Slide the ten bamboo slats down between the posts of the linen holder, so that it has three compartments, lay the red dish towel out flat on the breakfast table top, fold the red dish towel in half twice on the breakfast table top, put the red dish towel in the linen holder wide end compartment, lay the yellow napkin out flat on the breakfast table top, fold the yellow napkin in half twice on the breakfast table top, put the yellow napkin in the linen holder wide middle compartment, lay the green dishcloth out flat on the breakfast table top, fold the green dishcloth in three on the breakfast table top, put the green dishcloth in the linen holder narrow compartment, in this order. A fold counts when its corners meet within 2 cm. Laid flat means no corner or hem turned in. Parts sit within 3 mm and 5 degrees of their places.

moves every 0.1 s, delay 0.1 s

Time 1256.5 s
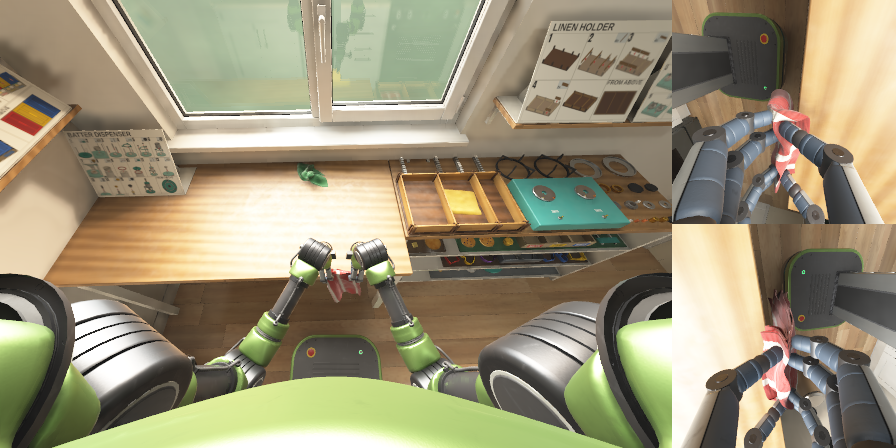C558 R515702324487597480507480402005t500491643i512516645m488510647e557654239 L492702323514597480503520598001t500503644i512480645m488490648e442654243 E500558

R498504530503501500500 L499506530503500500500
R499504532504501500500 L499505531504500500500
R499504531504501500500 L499504530504499500500
R499505530504500500500 L499504529505499500500
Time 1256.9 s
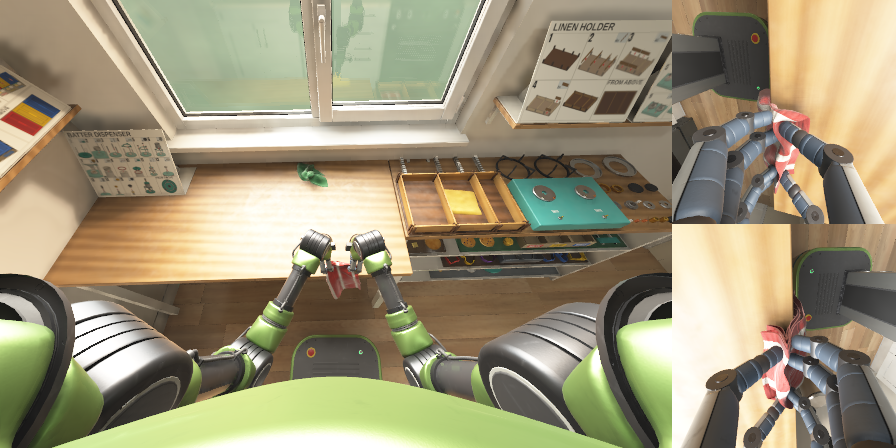C558 R514704333486597481506482402005t500491643i512516645m488510647e554654246 L491704333513597482503518598001t500503644i512480645m488490648e445654249 E500558

R498506528505501500500 L500505527506499500500
R498507526506501500500 L500505526506499500500
R498507525508501500500 L501506524507499500500
R499507523508501500500 L501507522507499500500
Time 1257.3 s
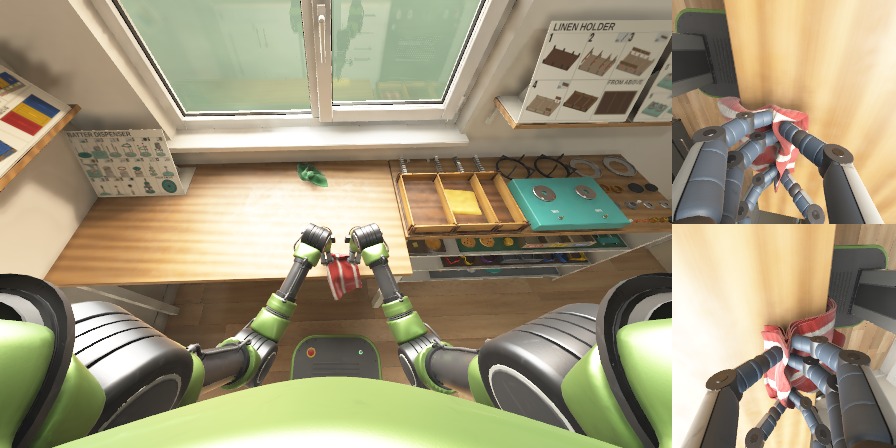C558 R514706342486598486505486401005t500491643i512516645m488510647e551654252 L491706342514598487502513599001t500503644i512480645m488490648e447654254 E500558

R500505520507501500500 L501506519506499500500
R501504515505501500500 L501505515505499500500i500501500
R501502509 L501503509
R500501504502500500500 L500502504502500500500
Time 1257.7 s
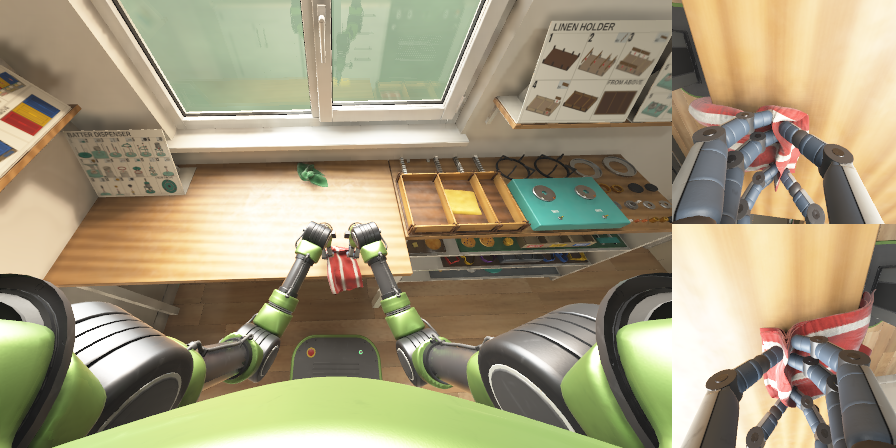C558 R514708350486599493504494400005t500491643i512516645m488510647e551654254 L492708349514599493501507600001t500503644i512480645m488490648e449654257 E500558

R500500501 L500500501
hold
hold
hold
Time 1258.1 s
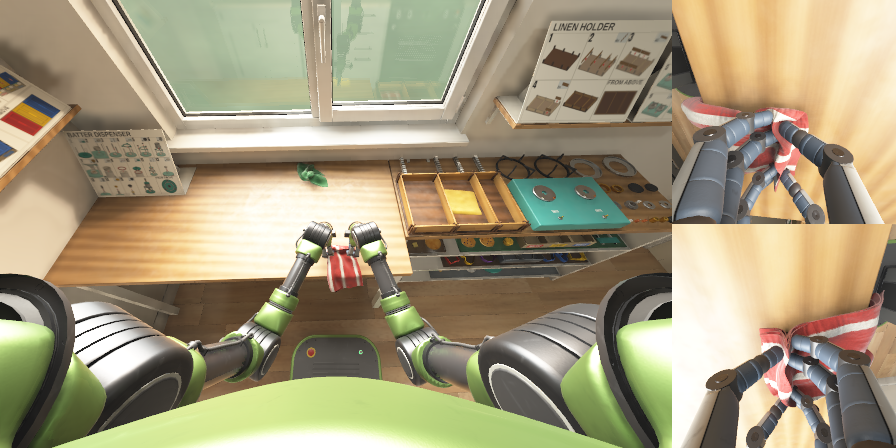C558 R514708351486599495504495400005t500491643i512516645m488510647e551654255 L492708351514599495501505600001t500503644i512480645m488490648e449654257 E500558

hold
hold
hold
hold
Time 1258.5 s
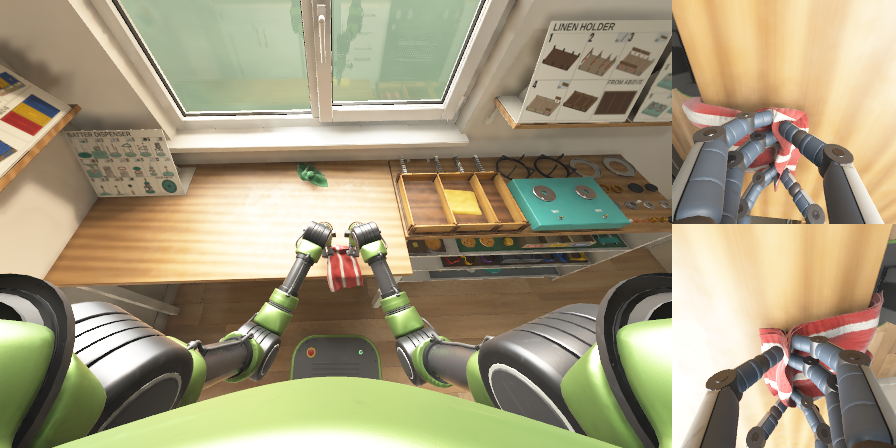C558 R514708351486599495504495400005t500491643i512516645m488510647e551654255 L492708351514599495501505600001t500503644i512480645m488490648e449654257 E500558

hold
hold
R500502500501500500500 L500502499502500500500
R500504500502500500500 L500504499
R501505499503501500500 L499505499503499500500
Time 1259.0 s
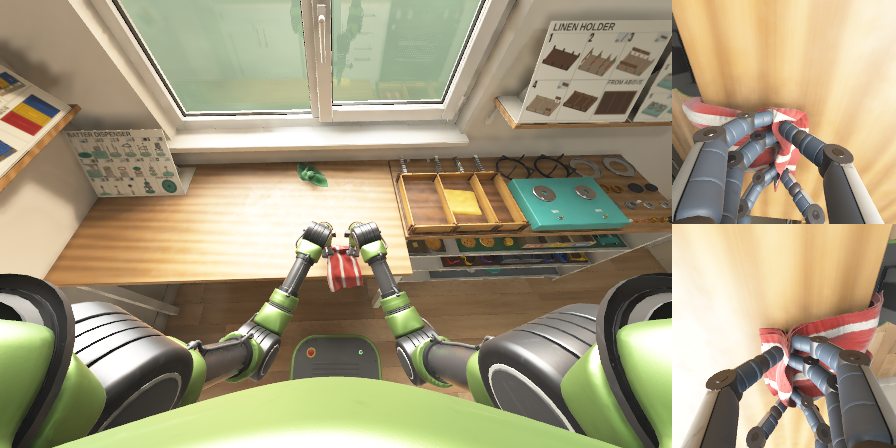C558 R514709351486599495505495400005t500491643i512516645m488510647e551654254 L492709351514599495501505600001t500503644i512480645m488490648e449654257 E500558

R500505498503501500500 L499506500503499500500
R500506499503501500500 L500506500504499500500
R499506500503500500500 L500506500
L500505500503500500500
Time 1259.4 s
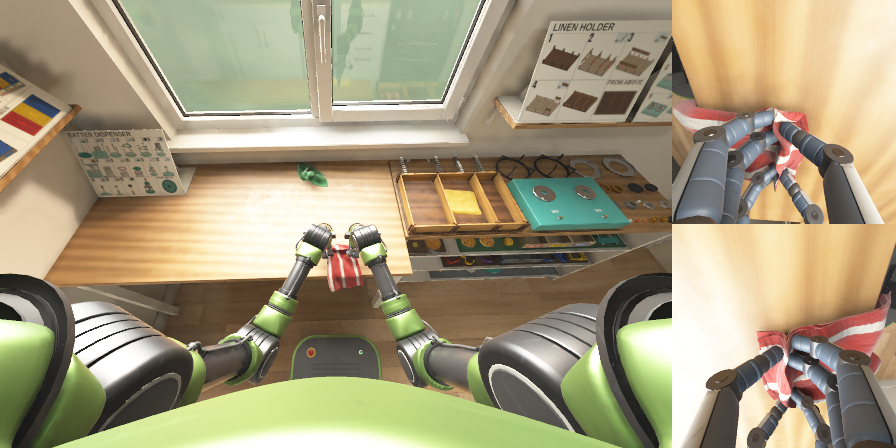C558 R514710351486599498504498400005t500491643i512516645m488510647e551654253 L491710351514599498500502600001t500503644i512481645m488490648e448654256 E500558

hold
L500503500
hold
Ri500497500
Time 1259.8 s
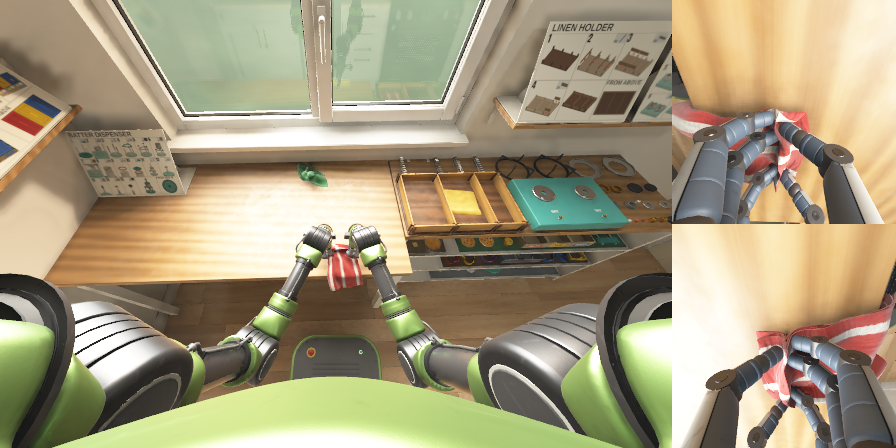C558 R514710352486599500504500400005t500491643i512516644m488510647e551654253 L491711352514599501500499600000t500503644i512481644m488490648e448654255 E500558

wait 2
Rt500493502i500496501m500504500
Rt500492502
Rt500489504i500497501m500504500
Rt500488503i500499501
Rt500488503
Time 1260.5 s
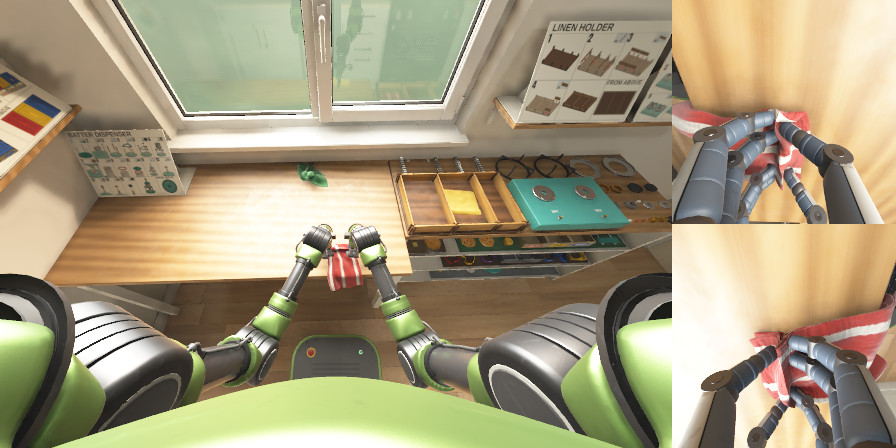C558 R514711352486599500504500400012t500484646i512513645m488513647e551654253 L491711351514599501500499600000t500503644i512481644m488490648e448654255 E500558

Rt500488503i500501502
Rt500488502
Rt500488502i500502501
Rt500489501
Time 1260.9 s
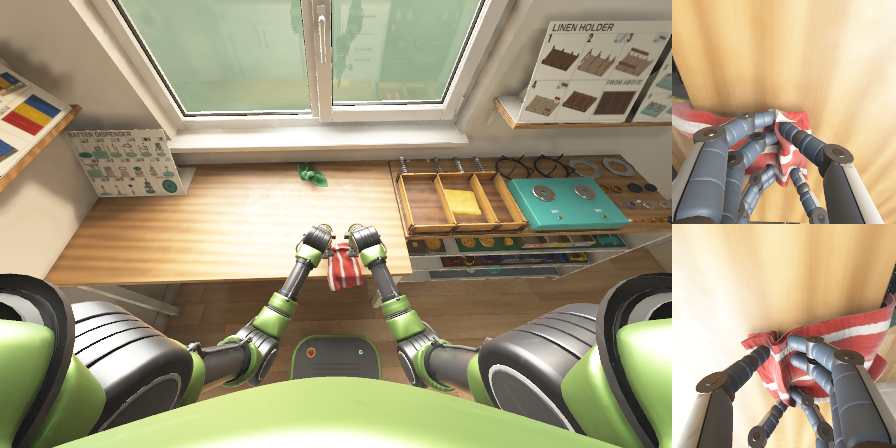C558 R514710352486599500504501400022t500475648i512513646m488514647e551654253 L491711352514599501500499600000t500503644i512481644m488490648e448654255 E500558

Rt500489501
Rt500490501
Rt500490500
Rt500490500
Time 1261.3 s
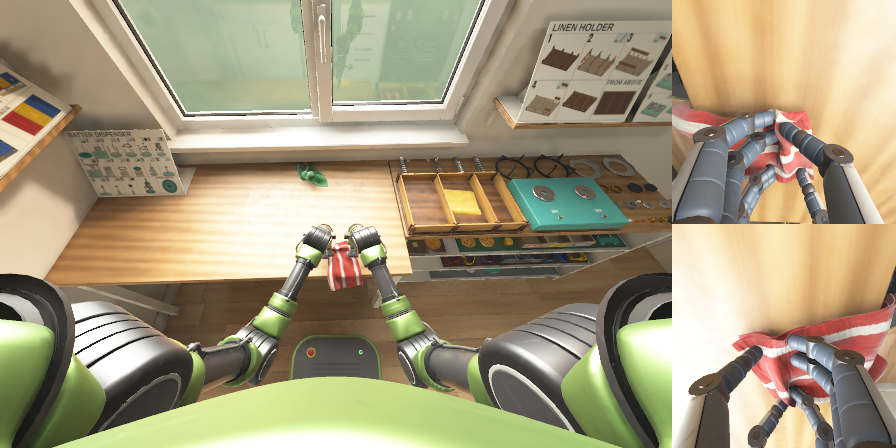C558 R514710352486599501504501400030t500466649i512513646m488514647e551654253 L491711352514599501500499600000t500503644i512481644m488490648e448654255 E500558

Rt500491500
Rt500490500
Rt500490499 Lt500503499i500504501m500498499
Rt500491499 Lt500504499m500497500
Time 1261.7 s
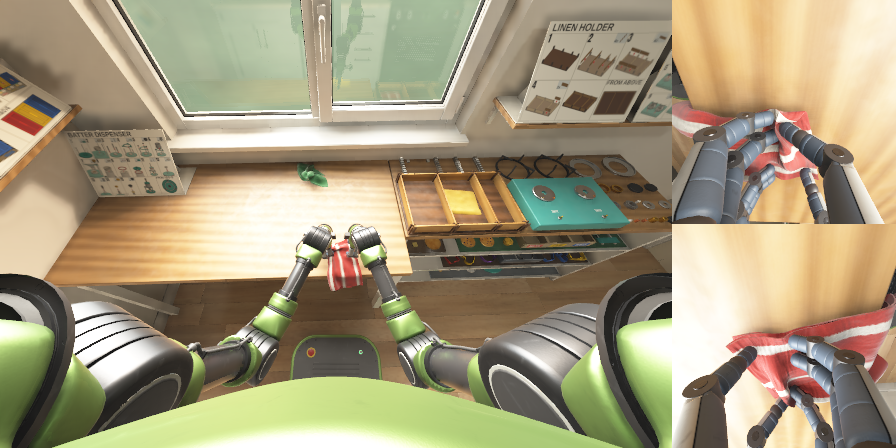C558 R513710352486599501504501400037t500460648i512513646m488514647e551654253 L492711352514599501500499600000t500503644i512481644m488490648e448654255 E500558

Rt500491499 Lt500511504m500496500
Rt500490499 Lt500511504i500504501m500496500
Rt500490499 Lt500511504i500502501
Rt500491498 Lt500511502m500498499
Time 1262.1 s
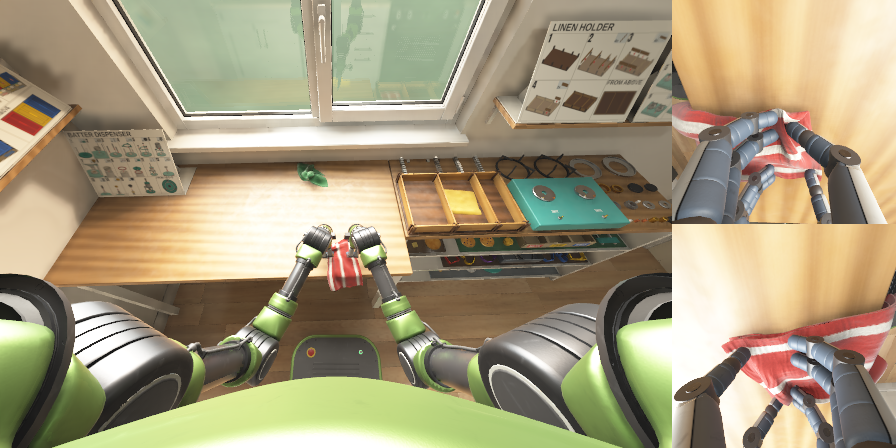C558 R514711352486599500504501400044t500452647i512513645m488514647e551654253 L491711351514599501500499600009t500513647i512485645m488487648e448654255 E500558

Lt500510502i500500501
Lt500510501
Lt500510502
Lt500510501i500499501
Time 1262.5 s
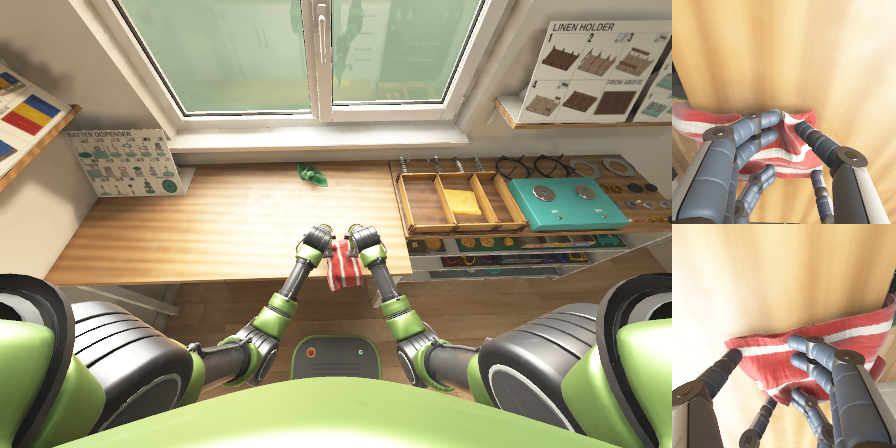C558 R514711352486599500504500400052t500444645i512513645m488514647e551654253 L491711351514599501500499600019t500522648i512487646m488486647e448654255 E500558

Lt500510501
Lt500509501
Lt500509500
Lt500509500
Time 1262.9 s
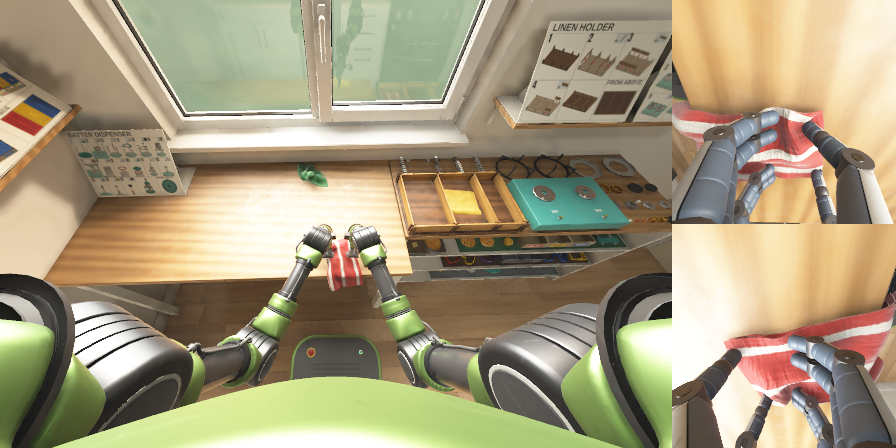C558 R514711352486599500504500400053t500443645i512513645m488514647e551654253 L492711351514599501500499600027t500530649i512486646m488485647e448654255 E500558

Lt500509500
Lt500509500
Lt500509500
Lt500509499
